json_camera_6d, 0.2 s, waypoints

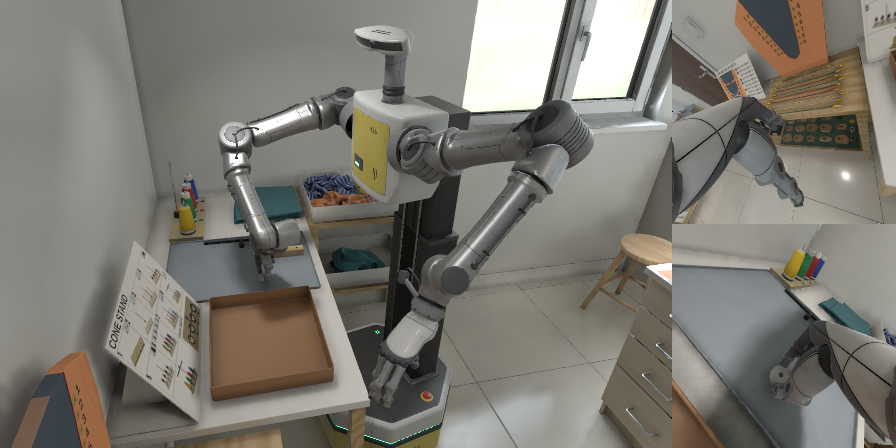R -238 166 1558, -8 89 45, -54 -42 73, 14, tips 15 29 134, 17 71 135, 7 47 71, -11 45 63. L 119 309 958, -2 87 49, 67 -35 65, 104, tips 9 10 133, 25 -112 135, 6 -113 135, -11 -113 131. Base. Camera 948, 2 -87 -49
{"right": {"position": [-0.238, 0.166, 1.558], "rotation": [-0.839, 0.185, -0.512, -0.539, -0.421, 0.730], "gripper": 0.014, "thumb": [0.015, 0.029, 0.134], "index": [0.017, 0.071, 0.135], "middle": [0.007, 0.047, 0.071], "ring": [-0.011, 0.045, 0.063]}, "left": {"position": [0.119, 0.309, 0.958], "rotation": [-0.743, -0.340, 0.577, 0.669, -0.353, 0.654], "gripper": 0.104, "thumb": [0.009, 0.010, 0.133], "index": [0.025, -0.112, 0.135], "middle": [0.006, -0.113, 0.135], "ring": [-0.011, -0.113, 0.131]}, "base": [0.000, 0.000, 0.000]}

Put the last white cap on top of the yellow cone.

{"right": {"position": [-0.264, 0.134, 1.568], "rotation": [-0.843, 0.182, -0.506, -0.531, -0.424, 0.733], "gripper": 0.000, "thumb": [0.015, 0.033, 0.133], "index": [0.017, 0.066, 0.134], "middle": [0.007, 0.048, 0.072], "ring": [-0.011, 0.045, 0.064]}, "left": {"position": [0.119, 0.309, 0.958], "rotation": [-0.743, -0.339, 0.577, 0.669, -0.352, 0.654], "gripper": 0.104, "thumb": [0.009, 0.010, 0.133], "index": [0.025, -0.112, 0.135], "middle": [0.006, -0.113, 0.135], "ring": [-0.011, -0.113, 0.131]}, "base": [0.000, 0.000, 0.000]}
